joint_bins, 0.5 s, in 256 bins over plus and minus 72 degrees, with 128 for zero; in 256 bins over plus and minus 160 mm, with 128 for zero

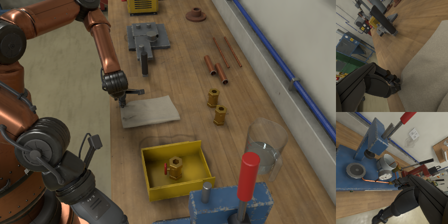R joints -34 51 -21 84 -38 23 50, 613 2 277, 0 0 -100, 100 0 0, 81, tips 13 -10 103, 18 89 104, 3 90 105, -11 90 102. L joints 99 69 53 123 60 -93 -8, 162 478 13, 2 0 -100, 75 -66 1, 0, tips 13 -31 105, 21 -45 106, 6 -43 106, -8 -34 56. Torso joints 266. Camera 844 -148 827, -43 59 -69, 80 59 1

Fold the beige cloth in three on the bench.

128 128 128 128 128 128 128 255 128 128 128 128 128 128 128 128 128 128 128 128 128 128 128 128 128 128 128 0 128 120 125 127 132 126 127 132 126 128 128 127 128
